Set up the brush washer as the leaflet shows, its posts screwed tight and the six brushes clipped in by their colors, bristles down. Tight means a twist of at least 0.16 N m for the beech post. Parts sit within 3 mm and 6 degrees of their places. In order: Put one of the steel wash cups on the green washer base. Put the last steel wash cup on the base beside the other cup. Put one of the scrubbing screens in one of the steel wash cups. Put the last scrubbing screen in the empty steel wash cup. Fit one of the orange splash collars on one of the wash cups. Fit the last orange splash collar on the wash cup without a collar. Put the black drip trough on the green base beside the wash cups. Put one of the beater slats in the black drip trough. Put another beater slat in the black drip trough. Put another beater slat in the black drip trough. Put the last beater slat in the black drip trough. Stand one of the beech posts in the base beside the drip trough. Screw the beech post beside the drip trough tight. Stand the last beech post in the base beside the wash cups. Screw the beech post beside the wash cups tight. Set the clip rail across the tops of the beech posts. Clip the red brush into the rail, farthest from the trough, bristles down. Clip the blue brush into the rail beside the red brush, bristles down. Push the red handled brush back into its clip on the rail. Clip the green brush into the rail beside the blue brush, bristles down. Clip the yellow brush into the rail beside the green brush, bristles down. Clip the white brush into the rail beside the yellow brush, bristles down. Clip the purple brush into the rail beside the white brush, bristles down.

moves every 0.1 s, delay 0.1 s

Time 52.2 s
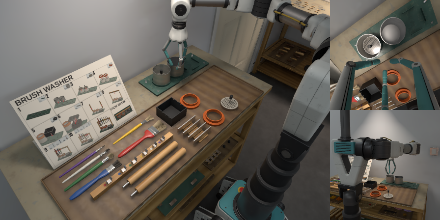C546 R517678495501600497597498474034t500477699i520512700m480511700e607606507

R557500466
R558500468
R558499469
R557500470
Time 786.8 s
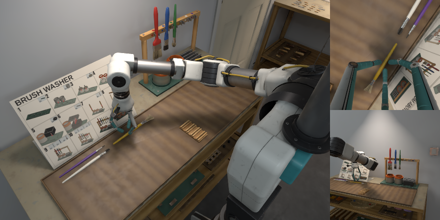C546 R463704417500600504427497568024t500481700i516509699m485509700e547643436

R499504502
R499505502
R499505501
R500505500
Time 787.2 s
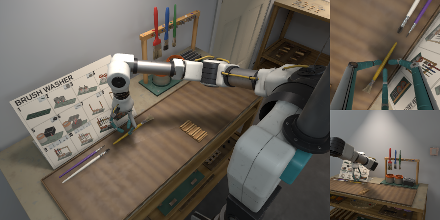C546 R462706418500600504427497568024t500481700i516509699m485509700e547643436

R500505500
R501506500
R500506500
R500506499
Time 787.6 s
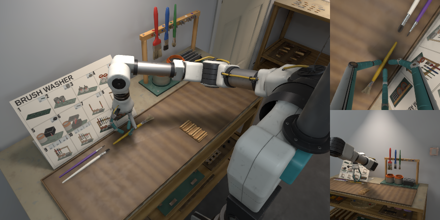C546 R462708418500600504427497568024t500481700i516509699m485509700e548644436

R500505499
R500504498
hold
R500501499
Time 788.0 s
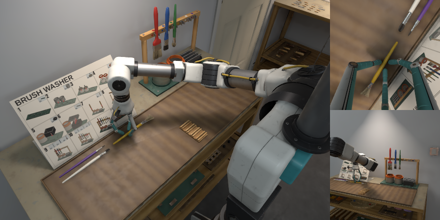C546 R462710419500600504427497568024t500481700i516509699m485509700e548645436

hold
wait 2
R501499498
Rt500502500i498499500m501499500
R501500497t500504499i496497499m505497498
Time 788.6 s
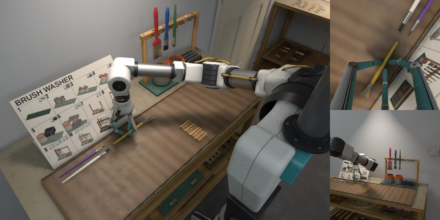C546 R462710419500600504427497568024t500481700i516509699m485509700e548645436

Rt500502500i499499500m501499500
Rt500503499i497498499m504498499
Rt500499501i501501501m498501501
Rt500501500i499500500m501499500
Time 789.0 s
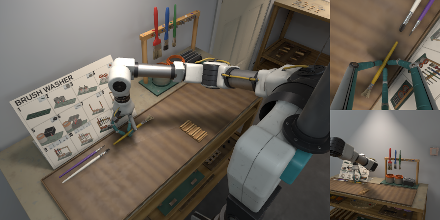C546 R462710418500600504427497568017t500485699i513507699m488508699e548645436

Rt500505498i494497498m506496498
Rt500509497i489494496m511493496
hold
Rt500508498i495495498m506494498
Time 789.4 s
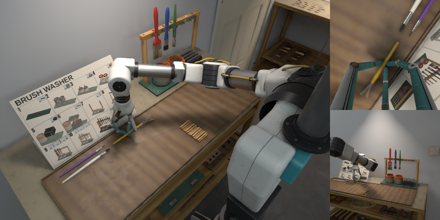C546 R462710418500600504427497568008t500486698i507506697m493506697e548645436

Ri496495498m505495498
hold
hold
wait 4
Rt500513496i490492496m511491495
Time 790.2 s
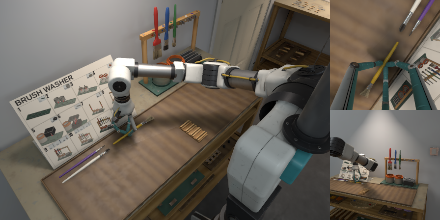C546 R462710418500600504427497568007t500486699i506506697m494506697e548645436

Rt500519493i483488492m518487491
Ri482487491
Rt500520492i482487491m518486490
Rt500519493
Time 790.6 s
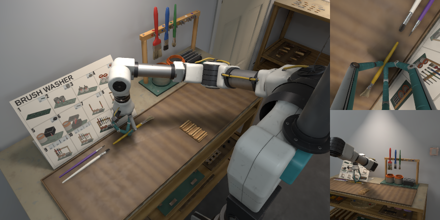C546 R462710418500600504427497568004t500488698i504505697m496506697e548645436

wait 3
R500499499
R500497499
R500496499
R500495498
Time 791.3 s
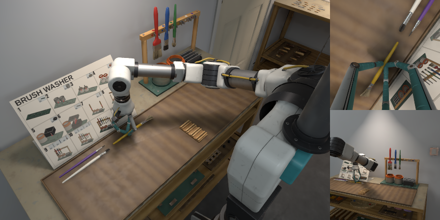C546 R462710418500600504427497568004t500489698i504506697m496506697e548645436

R500495498
hold
R500497499
hold
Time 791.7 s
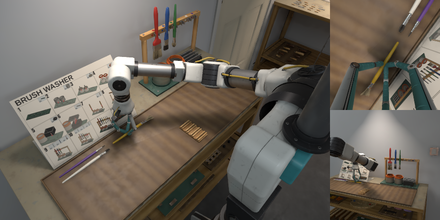C546 R462709418500600504427497568004t500489698i504506697m496506697e548645436

hold
Rt500515495i486489493m514488493
Rt500513496i489490495m511490495
Rt500511497i491492496m509491496
Rt500510497i492492496m508492496
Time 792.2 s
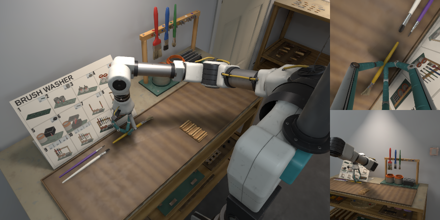C546 R462709418500600504427497568004t500489698i504506697m496506697e548645436

Rt500509497i493493496m507493496
Ri494493497m506493497
Ri494494497m505493497
Rt500508498i495494498
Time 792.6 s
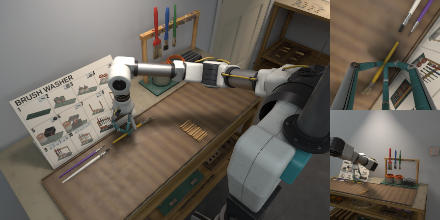C546 R462709418500600504427497568004t500488698i505506697m496506697e548645436

hold
Rm505494498
hold
hold
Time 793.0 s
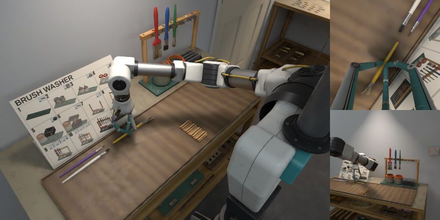C546 R462709418500600504427497568005t500488699i505505697m496506697e548645436

Rm504494497
R500500499
hold
R500501499t500506498i497496498m503496498
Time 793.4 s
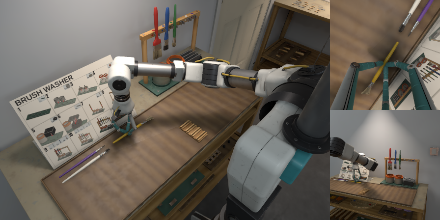C546 R462709418500600504427497568005t500488699i505505697m496506698e548645436

Rt500502499i499499499m501499499
Rt500499500i501500500m499500500
Rt500499500i501501500m499501500
hold
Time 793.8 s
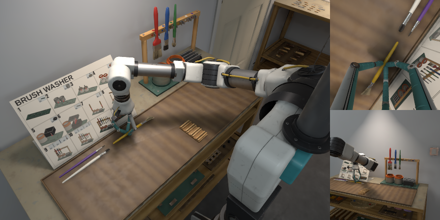C546 R462709418500600504427497568006t500487699i506506697m495506697e548645436

Rt500499500i501501500m499500500
Rt500496500i504502500m496502500
Rt500495500i507503501m492503501
Ri507502502m492502502
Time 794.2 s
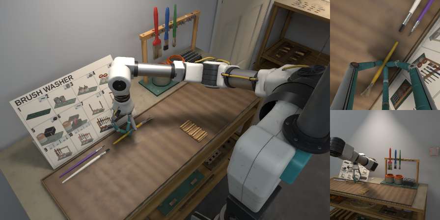C546 R462709418500600504427497568010t500485699i507507697m493507698e548645436

Rt500498501i506501502
Rm497500501
R500499500499500498500
R500499501497500497500
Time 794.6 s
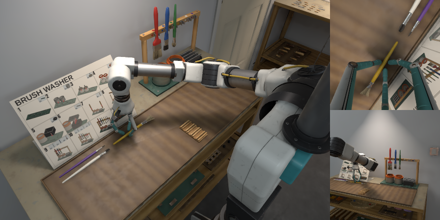C546 R462709418500600504427497568023t500481700i515509700m485509699e548645436

R500499502495500495500
R500498502495500495500m499500500
hold
R500498500498500498500
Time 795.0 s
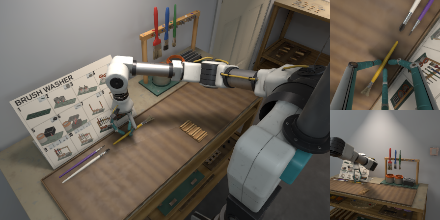C546 R463709419505600500427503568024t500481700i516509700m484509699e546644435

hold
hold
hold
hold
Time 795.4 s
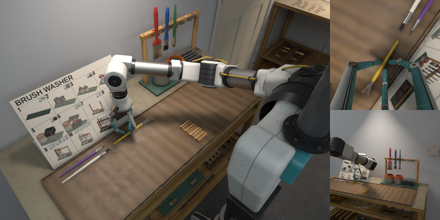C546 R463709419506600498427506568024t500481700i516509700m484509700e545644435

R501500498
R501501498
hold
R501501498
R501501498
R500501498
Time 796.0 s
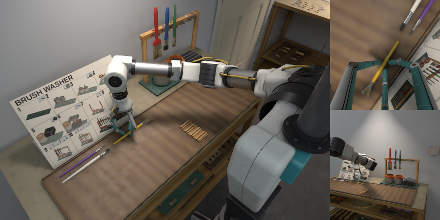C546 R463710419506600498427506568024t500481700i516509700m484509700e546644435

hold
R499501499i501500500
R500499499
Rm500501500
Ri502501500
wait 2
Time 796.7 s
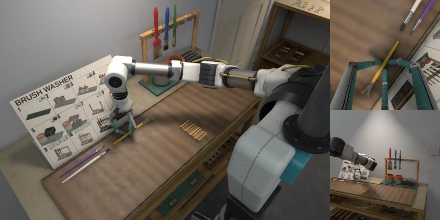C546 R463710419506600498427506568025t500481700i516509699m484509699e546644435

Ri500500501
Rt500501500i499500500m501500500
Rt500506498i494497498m506497498
Rt500510497i488494496m511493496
Rt500509497i489494496m510494496
Rt500504499i495497499m505497499
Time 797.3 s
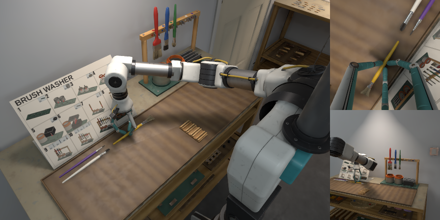C546 R463710419506600498427506568011t500487698i509506697m491506697e546644435

R499500498t500504499
Rm501497500
Rt500505500i499497500m502497500
R500501498
R500502498t500505499
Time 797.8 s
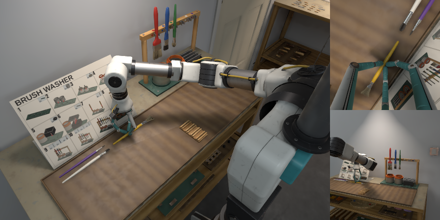C546 R463710419506600498427506568007t500487699i507505697m493506697e545644435

hold
R500503499
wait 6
R500499499m502496499
hold
hold
hold
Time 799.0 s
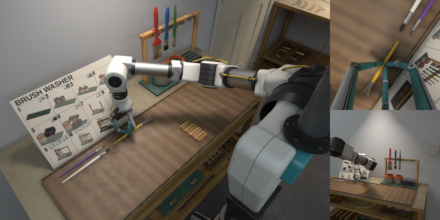C546 R463710419506600498427506568007t500488698i507505697m493506697e545644435

R500499499
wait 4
R501501498501500501500t500503499m500498499
R502503497503500502500t500501500i500499500m500499500
R502503497504500503500t500499500i501501500m499501500
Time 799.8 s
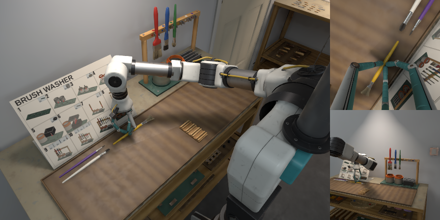C546 R463710419506600498427505568007t500487698i507505697m493505697e545644435

R502503497504500504500t500498500i502501500m498501500
R502502498504500504500t500498500
R502501498504500503500
Ri502500500
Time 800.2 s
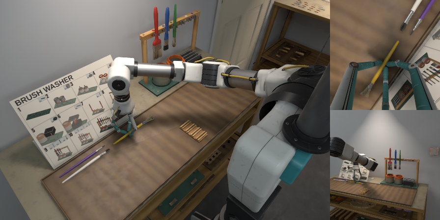C546 R463710419502600503427499568011t500485699i508507697m492507697e548645436

hold
Rm499499501
hold
Rt500499501i503500502m496500502
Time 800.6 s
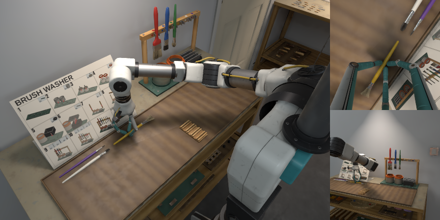C546 R463710418501600505427497568013t500485699i509507697m491507698e549645436

Rt500504499i498497500m502497499
Rt500507498i493494498m507494497
R500500499
Rt500508498i493495498m507495498
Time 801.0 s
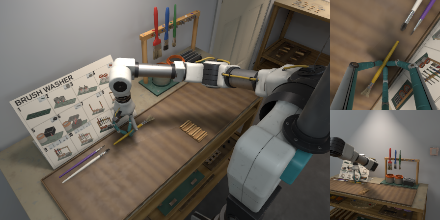C546 R463710418501600505427497568009t500485699i507506697m493506697e549645436

Rt500509498i497496499m503495499
hold
Ri497495498
hold
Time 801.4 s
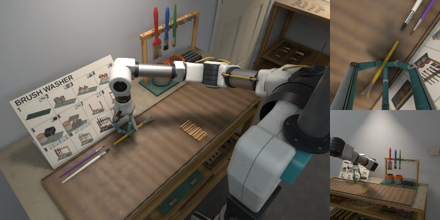C546 R463710418501600505427497568007t500486699i506505698m494506697e549645436

Ri497494498m502494498
hold
hold
R500496499500501501500i498494498m502493498
R501492500
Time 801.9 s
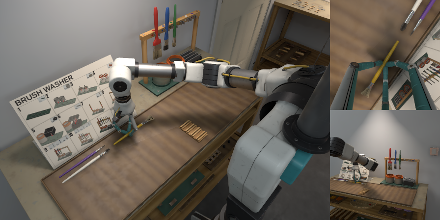C546 R463710418501600505427497568007t500486699i506505697m494505697e549645436

R502484502499503502500
R503476504498504503500t500509497i499494499m501494499
R505468508496507504500
R506462512494509506500
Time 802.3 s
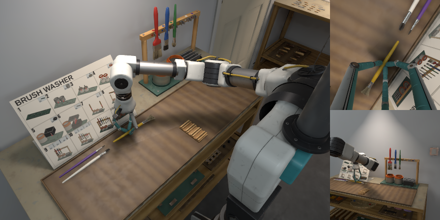C546 R464707419499600504429497570007t500485699i506505697m494505697e550644438

R508457516492512507500
R510454519490514509500e528496515
R512453520490514510500
R514453521490514511500i500494499m501493499
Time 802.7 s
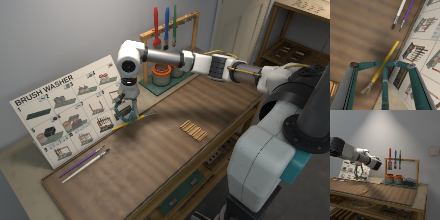C546 R465694423492600496438498578007t500485699i506505697m494505697e557641443

R516453523490513512500
R518453525491512513500
R519454526492511514500
R520454527493511515500
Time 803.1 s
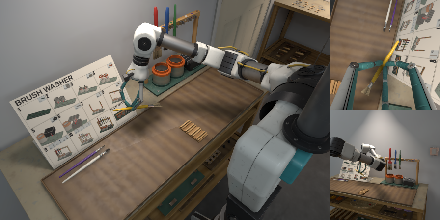C546 R469680430478597488450500587007t500485699i507504697m494505698e569640447

R521456528494510516500e548502507
R524459529495510517500
R525463530497510517500
R526466531499510518500
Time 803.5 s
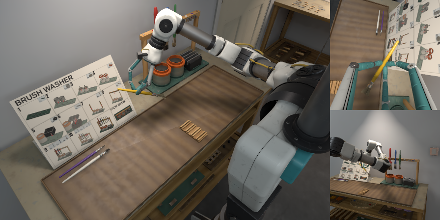C546 R475666439460590484461499592007t500485699i507504697m494505698e583640450

R527468532501509518500
R529471532503509518500
R530474534505510518500
R531478535506511517500
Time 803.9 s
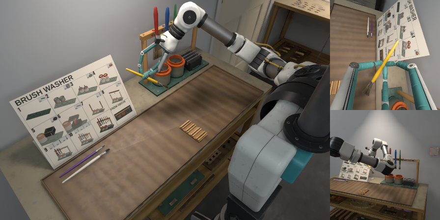C546 R482655450441580489472492596007t500485699i507504697m494504698e601640451

R531482534507512517500
R531484533507513516500e562499482
R530487531507514516500
R529489531508515515500
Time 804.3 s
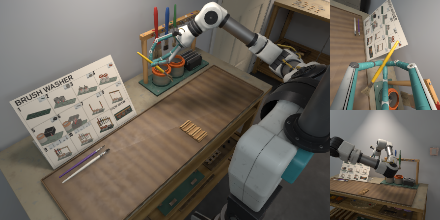C546 R491649463427568503487482597007t500485699i507504697m494504698e621640447

R528493533508515514500
R527495534508516513500
R526497535507516512500t500510497i501494500m500493499e541494477
R525497536506517512500
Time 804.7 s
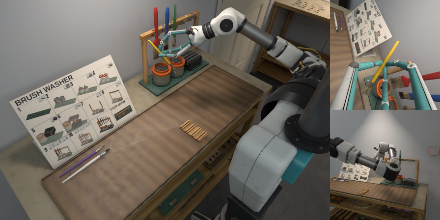C546 R499646475419554521507473596007t500485699i507504697m494504698e638637440

R525497536505518512500
R525497536505518512500
R526498536504518512500
R526498536503518512500
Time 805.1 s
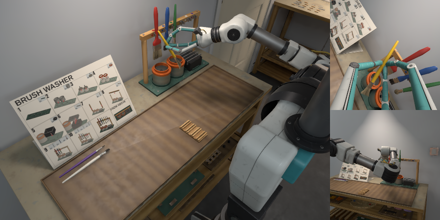C546 R507644488418542539528470591007t500485699i507504698m494504698e648637434

R527498538502518513500
R529497539501517513500e501536475
R530497541500516514500
R530497542500515515500
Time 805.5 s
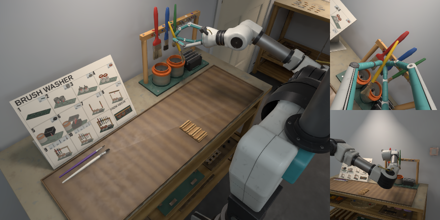C546 R516643501422529555549474583007t500485699i507504698m494504698e651645427

R527497544500513515500
R525497545500512516500
R523497544500510516500
R521498541500508516500
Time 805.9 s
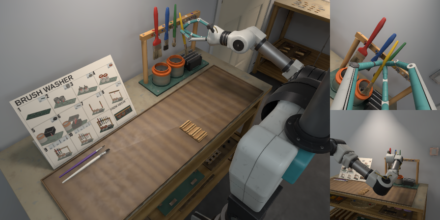C546 R525642517427517566564484575007t500485699i507504698m494504698e649655421

R515498537501505513500
R509498534501504511500
R503498528
R499498520500502505500
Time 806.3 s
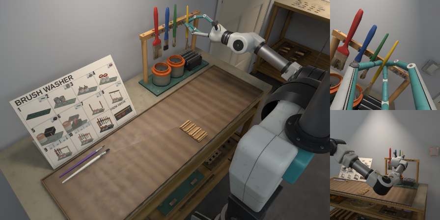C546 R530641530430506571571495571007t500485699i507504698m494504698e649653423

R498497511
hold
hold
hold
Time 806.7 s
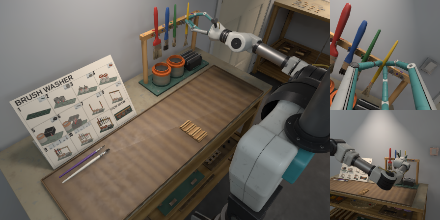C546 R530641536431503572572498570007t500485699i507504698m494504698e649646428

hold
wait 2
R493495494502499501500
R494495495503498502500e514439522
R495495496504498503500e513432525
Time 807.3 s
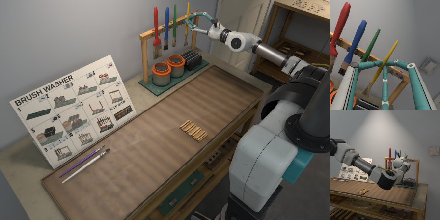C546 R530641536430503572572498570007t500485699i507504698m494504698e649645428

R497497497505497503500
R497497497504497503500
R495497499504497502500
R494497500
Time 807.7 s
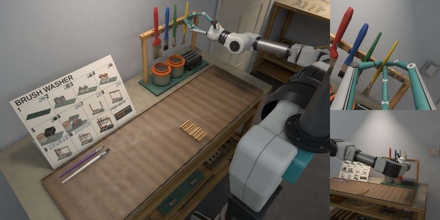C546 R528640536428497570570497572007t500485699i507504698m494504698e652628435

R493497501502499501500
R493497501
R493498502
R494498501t500510496i500494498m500494499
